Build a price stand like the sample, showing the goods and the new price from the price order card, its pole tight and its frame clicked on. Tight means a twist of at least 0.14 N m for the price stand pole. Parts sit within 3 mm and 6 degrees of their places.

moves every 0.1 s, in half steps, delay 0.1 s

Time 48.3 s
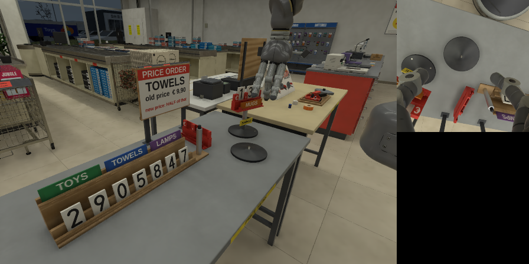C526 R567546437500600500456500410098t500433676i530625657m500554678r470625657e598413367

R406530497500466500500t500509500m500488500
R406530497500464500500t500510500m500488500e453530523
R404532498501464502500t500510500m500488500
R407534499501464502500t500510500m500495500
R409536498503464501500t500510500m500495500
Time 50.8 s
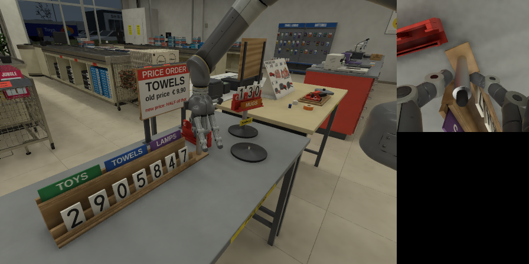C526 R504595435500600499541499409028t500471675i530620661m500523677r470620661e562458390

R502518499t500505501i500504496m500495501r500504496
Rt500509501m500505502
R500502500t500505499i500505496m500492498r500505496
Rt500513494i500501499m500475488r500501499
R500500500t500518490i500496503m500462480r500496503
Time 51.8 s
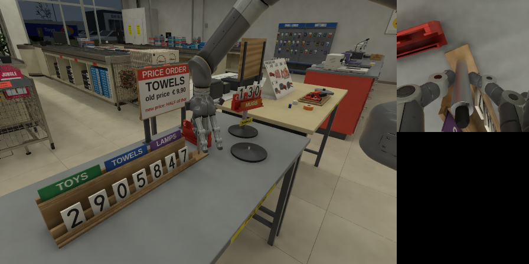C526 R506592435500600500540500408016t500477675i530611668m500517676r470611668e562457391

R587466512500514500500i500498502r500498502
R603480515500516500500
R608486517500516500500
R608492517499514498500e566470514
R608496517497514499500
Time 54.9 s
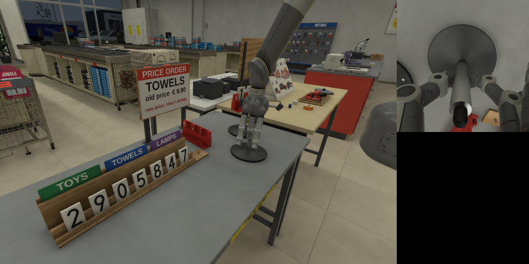C526 R559595442500600500452500413016t500477675i530607671m500517676r470607671e587443395

R501502502500610500500
R501502502500608500500
R501504502500608500500
R501502502500608500500
R501502502500606500500e450510477
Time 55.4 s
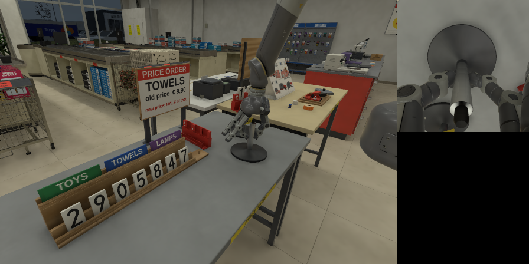C526 R559595443500600500400500497016t500477675i530607671m500517676r470607671e576443390

R501504502499606498500
R503504501499608498500
R503502501502606499500
R503504501502606499500
R503504501500606500500
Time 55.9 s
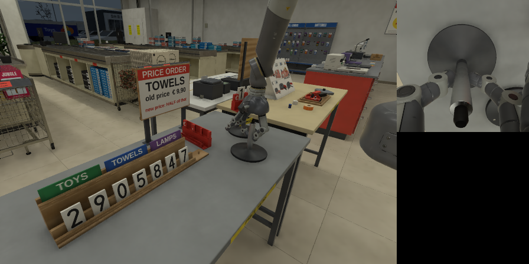C526 R559595443500600500446500584016t500477675i530607671m500517676r470607671e564446384

R503502501500606500500
R504504500500606500500e453528474
R504504499500608500500
R504504499500608500500
R504504499500606500500
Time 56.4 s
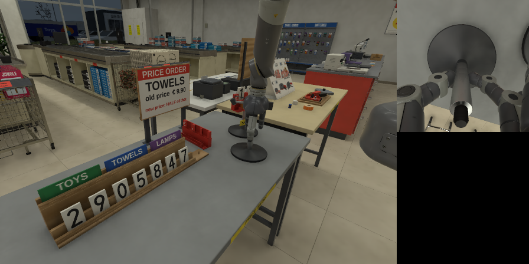C526 R560595443500600500544500590016t500477675i530607671m500517676r470607671e552452377

R502504499500606500500
R502504499500606500500
R501504497500606500500e459544473
R501504497500608500500
R501504497500606500500
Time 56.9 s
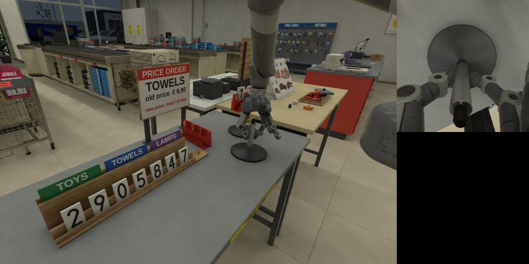C526 R560595443500600500598500519016t500477675i530607671m500517676r470607671e541461370

R501504497500606500500
R501504497500606500500
R499504498500606500500e474546478
R499504498500604500500
R500502500500598500500
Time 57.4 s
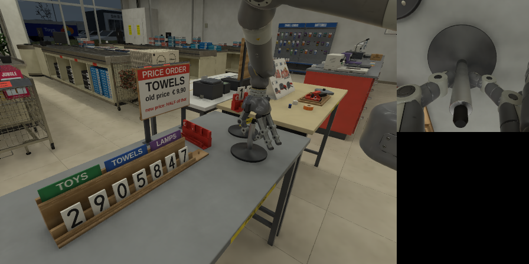C526 R560595442500600500560500420016t500477675i530607671m500517676r470607671e533472364

R500504500500564500500
hold
hold
hold
R500504500500502500500t500513496m500480492
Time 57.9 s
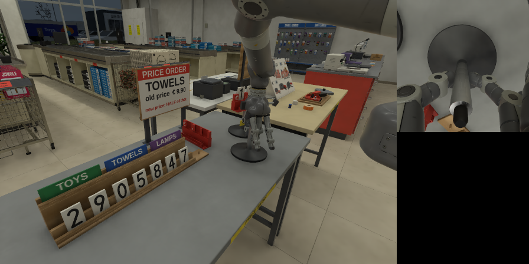C526 R560595442500600500525500403016t500477675i530607671m500517676r470607671e530477361

R500504500500498500500t500501500i500501500m500498500r500501500
R502504499500460500500t500499500m500501500e505492507
R503504501500418500500t500497500m500502500
R503504501500398500500t500496500i500500501m500503500r500500501
R503500501500394500500i500498502r500498502
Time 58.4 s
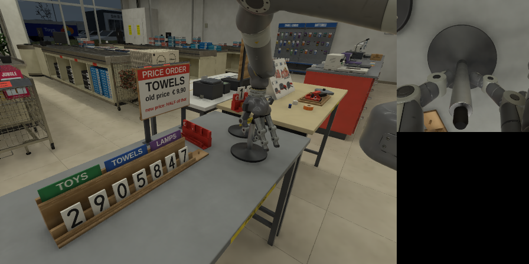C526 R560595442500600501561500420022t500474675i530607671m500520677r470607671e532475362

R500498500500396500500i500499501r500499501
R500498500499398498500i500507495m500504500r500507495e523466521
R501500502499398498500i500509493m500505501r500509493
R501500502498398501500i500514489r500514489
R501500502498398501500t500499501m500503501
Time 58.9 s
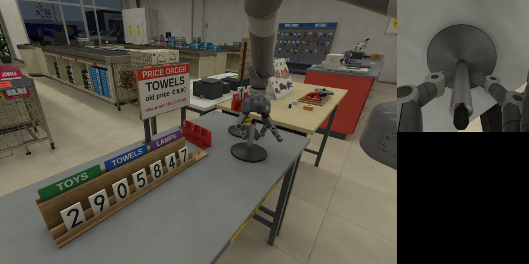C526 R560595443501600500600499508029t500472675i530611668m500524677r470611668e539464369

R501498502500398500500i500511491r500511491e532468521
R498498501500398500500i500506495r500506495
R498500501500398500500i500505496m500501500r500505496
R499500503500398500500i500505496r500505496
R500500500500398500500i500505496r500505496
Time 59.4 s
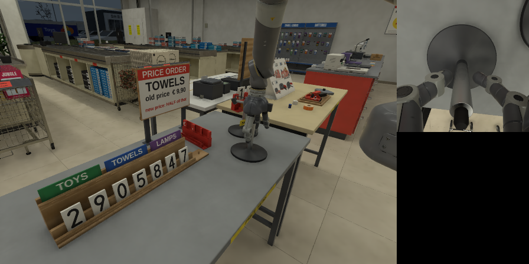C526 R560595443500600500547499588032t500471676i530620662m500526678r470620662e549454376

R497498499498398501500i500504496r500504496e538478524
R499498498498398501500
R500500500500398500500
R500500500500398500500
R499500498499398498500
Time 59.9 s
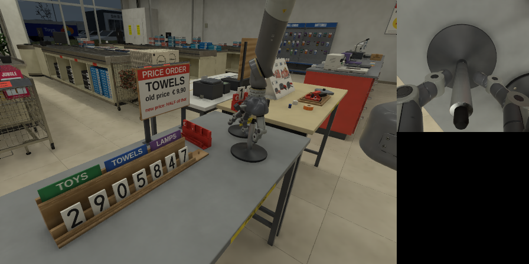C526 R559595443500600500461500592033t500471676i530624657m500527678r470624657e560448382

R497500499500398500500
R499500498500398500500e536490520
R502500499500398500500
R499500498500398500500
R500500500500400500500
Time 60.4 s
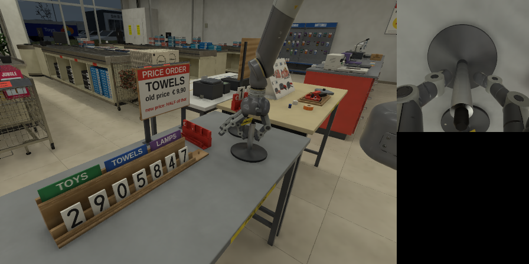C526 R559595443500600500400500507033t500471676i530624657m500527678r470624657e571444388

R501500497500398500500
R501500497500398500500e535498516
R502500499500398500500
R502498499500398500500
R502498499500400500500
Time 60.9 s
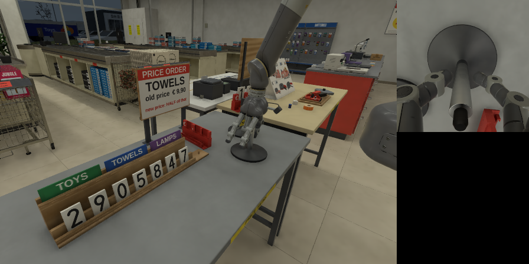C526 R559595442500600501439500420033t500471676i530624657m500527678r470624657e582443393

R502500499500400500500
R502502499499398498500e533506517
R503500501499402498500
R500500500500424500500
R500500500500446500500
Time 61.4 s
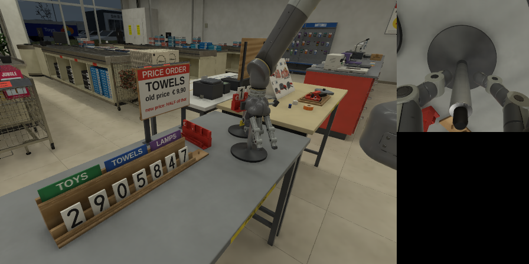C526 R560595442501600500530500404033t500471676i530624657m500527678r470624657e592444398

R502500499498454501500e542512518
R502500499498456501500e574522528
R503500503500466500500e571524527
hold
R496500500501498502500
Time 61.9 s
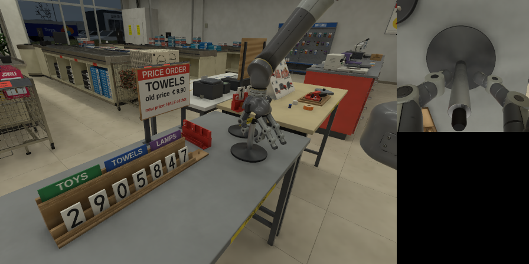C526 R560595443500600500564500423033t500471676i530624657m500527678r470624657e606448403

hold
hold
R503500501500502500500t500509500m500492500e505504502
R500500500500504500500t500512500m500488500e510506503
R499500498500506500500e510506504
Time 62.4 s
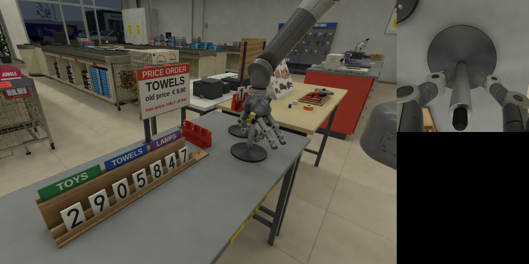C526 R560595442500600500563500423026t500474676i530624657m500524678r470624657e608448404

R502500499500514500500t500505497i500498502m500494497r500498502e508504503
R501500497500550500500t500514493i500494505m500481490r500494505
R501500497500588500500t500523488i500493506m500469482r500493506
R499500498500606500500t500524489i500492506m500468483r500492506
R499498498500610500500t500526489i500492506m500466483r500492506
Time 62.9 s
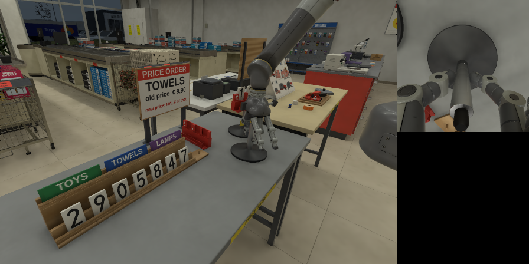C526 R560596442500600500521500402017t500478675i530619662m500518677r470619662e606448403

R499496498500610500500i500492506r500492506
R497498499500608500500i500492505r500492505
R497498499500608500500i500492505r500492505
R498496501500608500500i500492505r500492505
R498498501500608500500i500492505r500492505
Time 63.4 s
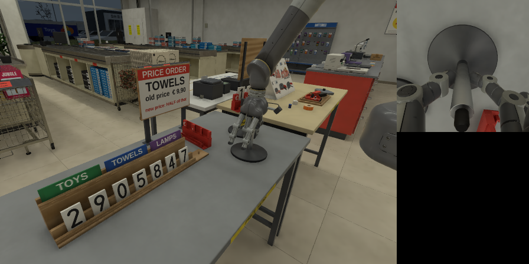C526 R559596442500600500426500433017t500478675i530607670m500518677r470607670e596445400

R498498501500608500500i500492505r500492505
R499498503500608500500i500492504r500492504
R499498503500608500500
R499498503502608499500
R501498502502608499500i500498501r500498501
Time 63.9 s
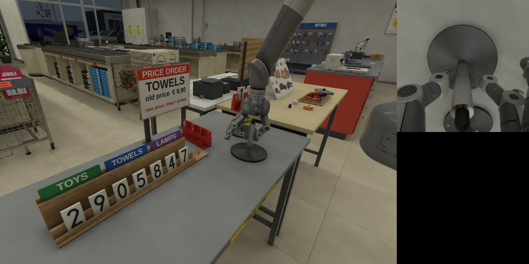C526 R559596443500600500405500531017t500478675i530596676m500518677r470596676e586444396

R501498502500608500500
R501498504500606500500
R501498504500606500500e452504476
R503498503502608499500
R503498503502608499500
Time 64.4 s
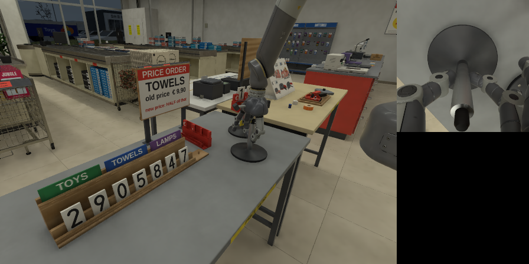C526 R559596443500600500469500595017t500478675i530595676m500518677r470595676e575444390

R503498503500608500500
R504498500500608500500
R504498500500606500500
R504498500500606500500
R504498500499608498500
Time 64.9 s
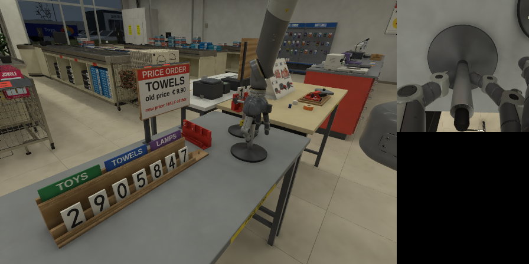C526 R559596443499600500574500568017t500478676i530595676m500518677r470595676e563447384

R504498499499608498500
R504498499502608499500
R503498497502608499500
R503498497500608500500
R503498497500606500500
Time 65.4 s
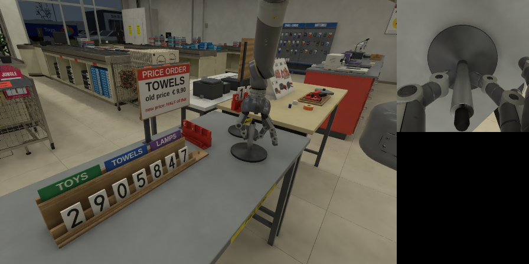C526 R560596443500600500595500470017t500478676i530595676m500518677r470595676e551453377

R503498497500606500500
R501498497500608500500
R501498497500600500500
R501498497500562500500
hold
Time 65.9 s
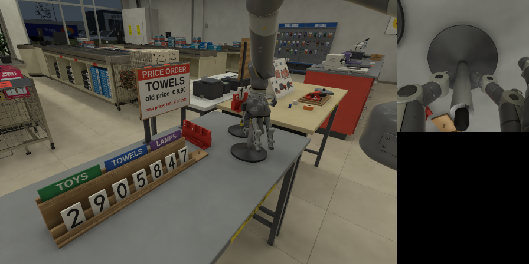C526 R560596443500600501530501404017t500478676i530595676m500518677r470595676e540462370

R501498497500502500500
hold
hold
R501498497500502500500t500519492m500474488
R501498497500498500500t500507498m500491497
R501498497500460500500t500499500m500501500
